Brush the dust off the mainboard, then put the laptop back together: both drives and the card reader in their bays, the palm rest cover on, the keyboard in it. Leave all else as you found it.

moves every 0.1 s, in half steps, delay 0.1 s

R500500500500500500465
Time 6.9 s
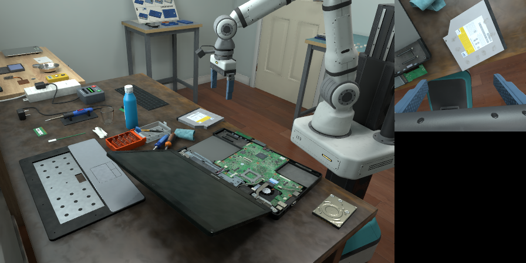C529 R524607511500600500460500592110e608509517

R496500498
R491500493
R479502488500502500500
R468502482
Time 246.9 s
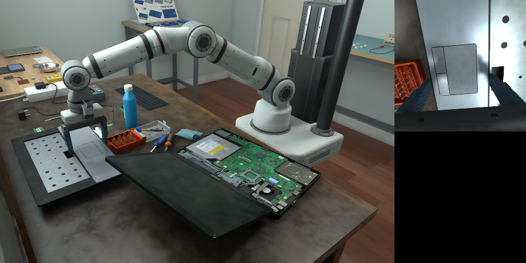C529 R416629450500600501420501440096e499554488

R486484521
R493474513498502502500
R497466508
R500460504500500502500
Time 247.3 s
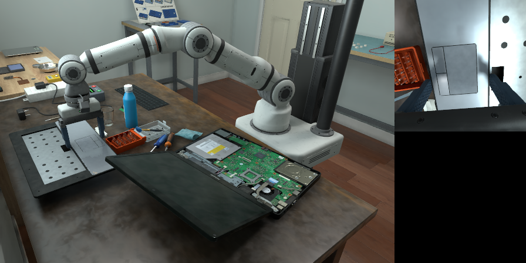C529 R414625454500600500419500441096e499553490

R502458500
R504458500
R504458502
R502458502
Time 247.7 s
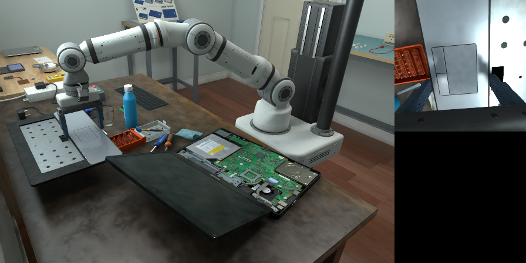C529 R414616454500600500420500441096e500551491

R504458498
R509460495
R515464492
R526470487500498500500
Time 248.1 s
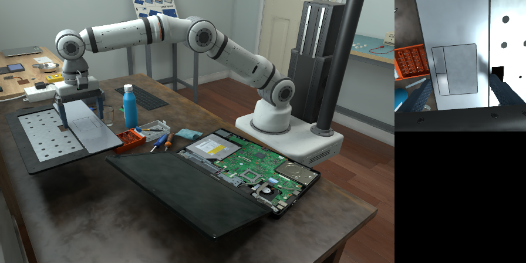C529 R415608454500600500420500441096e502549491

R534476480
R541482472500498500500
R546486469
R548486467498498500500
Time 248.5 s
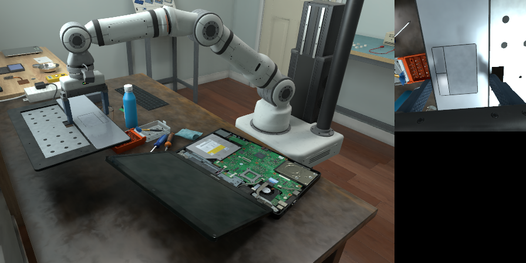C529 R423604449500600501420500440096e508542489

R548484467498496500500
R548484467
R548486467500498502500
R550486469
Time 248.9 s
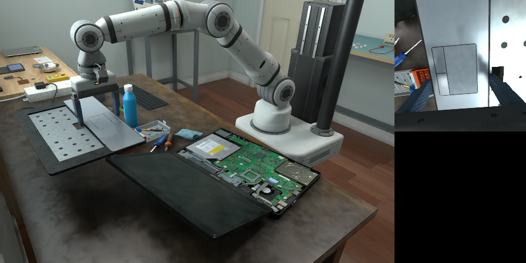C529 R434601442500600500421500438096e515536487

R549484471500496500500
R553488477
R556494484498498500500
R563494493498498500500
